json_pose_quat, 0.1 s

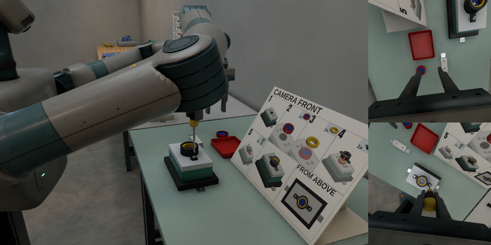R 508 112 225, 0 1 -100, 61 -80 -1, 29. L 615 395 138, 0 0 -100, -96 -26 0, 56. Base. Camera 449 -659 511, 3 93 -37, 100 -4 -1
{"right": {"position": [0.508, 0.112, 0.225], "rotation": [0.004, -0.947, -0.320, -0.002], "gripper": 0.029}, "left": {"position": [0.615, 0.395, 0.138], "rotation": [0.000, 0.795, -0.607, -0.001], "gripper": 0.056}, "base": [0.000, 0.000, 0.000]}

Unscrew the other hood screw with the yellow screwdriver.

{"right": {"position": [0.509, 0.112, 0.221], "rotation": [-0.001, -0.931, -0.365, 0.000], "gripper": 0.020}}
